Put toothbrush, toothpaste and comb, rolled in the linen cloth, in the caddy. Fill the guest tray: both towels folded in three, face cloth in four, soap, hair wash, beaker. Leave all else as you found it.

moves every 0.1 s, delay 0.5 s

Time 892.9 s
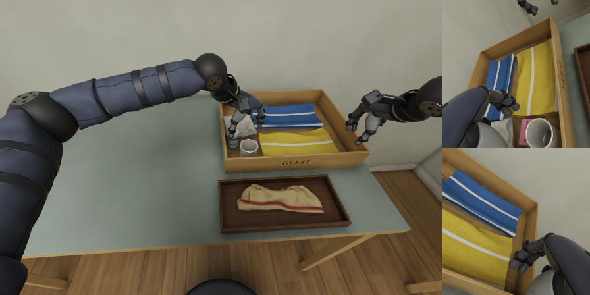C548 R597594355499600500510501599041t515519624i524575625m507575625r490540566l479539559e639552263 L518595360500600501416500446082t515502624i524405626m506405625r490459566l479461560e422553319 E500549

R502496497t500495500i500504500m500504500 L454497489500490500500
R503496497 L454496489500490500500t500502500i500498500m500498500
R503496497t500495500i500505500m500505500 L454497490499491500500
R503497497i500503500 L455497492499491500500t500501500i500498500m500498500
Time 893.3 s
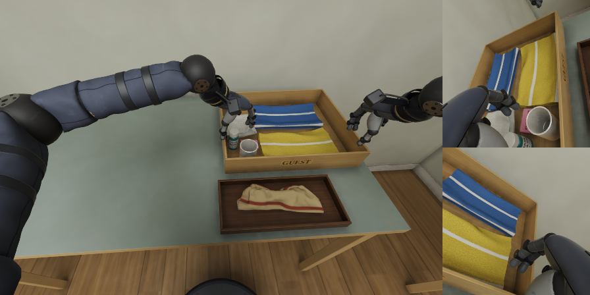C548 R598593354499600500510500599048t515516624i524578625m507579625r490540566l479539559e639552261 L508594358500600501420500439085t515503624i524403626m506403625r490459566l479461560e411553315 E500549

R503497497t500495500i500506500m500505500 L455497492499490501500t500501500
R503496497500501500500i500503500 L455496491500490501500t500502500i499498500m500498500e469495470
R504496497t500494500i500506500m500506500 L455496490500490500500e470495467
R504496497t500497500i500503500m499503500 L454497490499490500500t500502500i500499500m500498500
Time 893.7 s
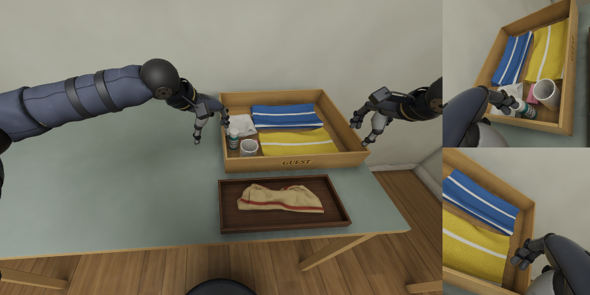C548 R599591353499600500511501599057t515511624i524583625m507583625r490540566l479539559e639551260 L489593353500600502430501428089t515506624i524401626m506401626r490459566l479461560e394552305 E500549

R503497497t500494500i500506500m499506500 L454496491499491500500
R503497497t500496500i500503500m500503500 L455495492500491501500t500501500i500499500m500498500
R503497497t500494500i500506500m500506500 L456495492500490501500
R504496497500501499500i500503500m500503500 L456497491499490500500t500502500i500498500m500498500
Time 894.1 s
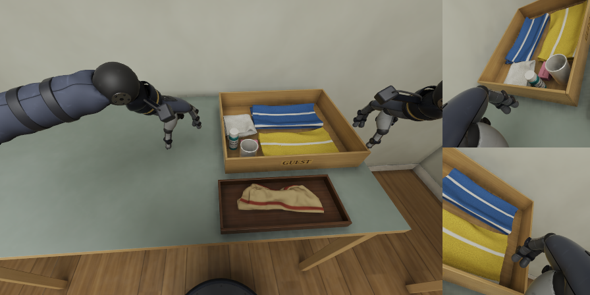C548 R601590352499600500512501599068t515506624i524588625m507588625r490540566l479539559e640551258 L469591349500600501442501419094t515508624i524398625m506399626r490459566l479461560e381550291 E500549

R504496497t500494500i500506500m500506500 L455497490499490500500
R504496497t500496500i500503500m500504500 L454497490500490500500t500502499i500498499m500498499
R503497497t501495499i500505499m500506500 L453496491500490500500m500498500
R503497497i500503500 L454496491500491500500i500498500
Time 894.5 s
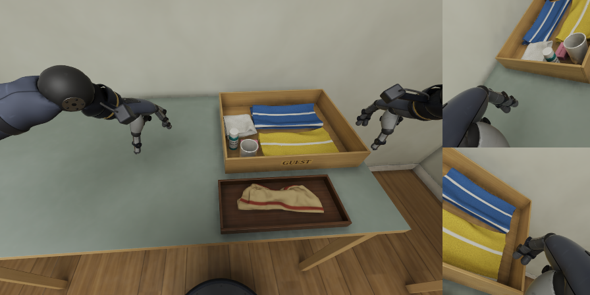C548 R602588350499600500512501599080t515500624i524594626m506594625r490540566l479539559e640551257 L449589345500600501454501411096t515509624i524397625m506397626r490459566l479461560e371550275 E500549

R503497497t500496499i500505499m500505500 L460497492500492501500t500501500m500499500
R503497497500501501500t500498500i500502500m500502500 L467499493500493501500
Rt500497499i500502499m500503500 L476499494499494500500
R501499499t500499500 L484499496499496500500
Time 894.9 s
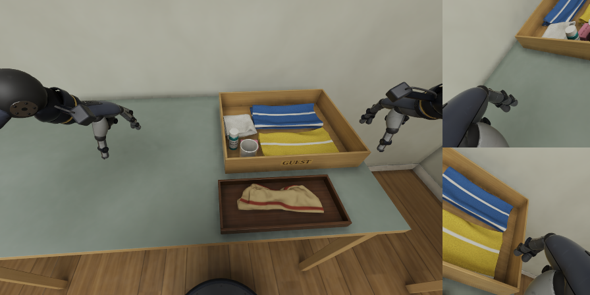C548 R604587349500600500513500599092t514493624i524600625m506600625r490540566l479539559e640550255 L430588340500600501468501405096t515511623i524396625m506395625r490459566l479461560e365550257 E500549

L492500498
Ri500503499
hold
hold
